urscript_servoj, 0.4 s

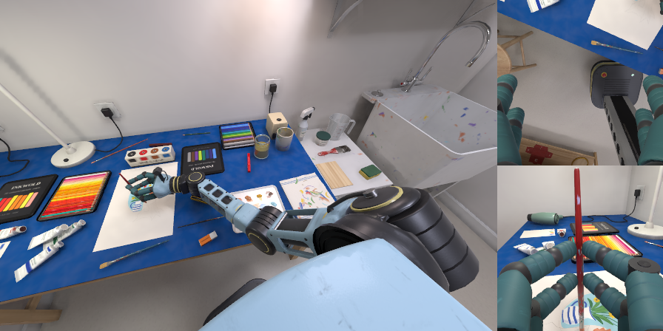R joints 27 -11 -13 55 92 -43 -8, 616 106 120, 50 87 0, 87 -50 0, 3, tips 19 -10 130, 19 9 130, -19 10 131, -19 -10 131. L joints 120 57 -90 87 106 -115 123, 465 329 404, 0 0 -100, 0 -100 0, 112, tips 19 66 131, 19 -66 131, -19 -66 131, -19 66 131. Torso joints 656. Base. Head -34 49. Camera 118 -42 613, 54 -37 -75, -56 -83 0
servoj([0.4786, -0.1989, -0.2227, 0.9613, 1.6074, -0.7570, -0.1476]) # right
rq_move(248) # right
set_thumb([0.019, -0.010, 0.130]) # right
set_index([0.019, 0.009, 0.130]) # right
set_middle([-0.019, 0.010, 0.131]) # right
set_ring([-0.019, -0.010, 0.131]) # right
servoj([2.0867, 1.0002, -1.5718, 1.5118, 1.8417, -2.0137, 2.1440]) # left
rq_move(0) # left
set_thumb([0.019, 0.066, 0.131]) # left
set_index([0.019, -0.066, 0.131]) # left
set_middle([-0.019, -0.066, 0.131]) # left
set_ring([-0.019, 0.066, 0.131]) # left
set_torso([0.656])
set_base([0.000, 0.000, 0.0000])
set_head([-0.5986, 0.8516])

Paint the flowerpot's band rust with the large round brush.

servoj([0.4645, -0.1713, -0.2544, 0.9907, 1.6335, -0.7458, -0.1340]) # right
rq_move(255) # right
set_thumb([0.019, -0.008, 0.129]) # right
set_index([0.019, 0.004, 0.129]) # right
set_middle([-0.019, 0.006, 0.130]) # right
set_ring([-0.019, -0.006, 0.129]) # right
servoj([2.0870, 0.9994, -1.5717, 1.5108, 1.8417, -2.0142, 2.1437]) # left
